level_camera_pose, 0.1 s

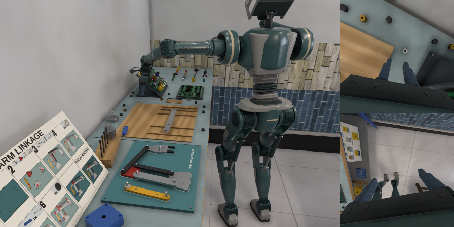R 687 412 1988, 0 100 0, 98 0 18, 110. L -186 578 1581, -18 98 -1, -3 0 100, 32. Base. Camera 652, 0 42 91, 100 1 0
R672603747500600500598500518110 L453644645482598499497500600032 B500500500

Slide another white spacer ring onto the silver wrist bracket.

L451647647486599499495500600032
